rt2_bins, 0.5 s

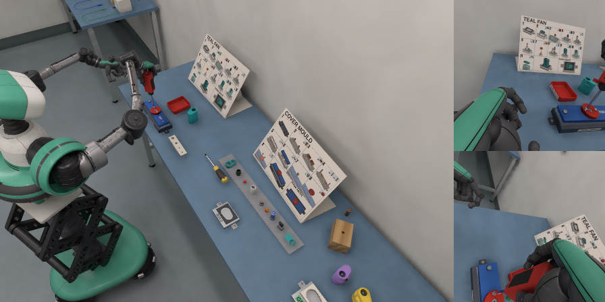R 655 28 243, 1 -7 -100, 93 36 -1, 35, tips 14 20 124, 21 69 125, 4 71 125, -12 69 122, -27 88 110. L 666 250 142, -20 -70 -68, -96 27 0, 30, tips 16 -16 107, 16 -78 108, 6 -43 74, -10 -40 66, -22 -39 59. Base. Camera -184 -1002 1237, 53 34 -77, 55 -83 1

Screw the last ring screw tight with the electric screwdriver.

0 128 128 125 128 128 128 203 129 128 129 128 129 129 128 129 129 129 127 127 128 128 128 128 128 128 128 128 128 176 128 128 128 128 128 128 128 128 128 128 128 128 128 128 128 128 128 128
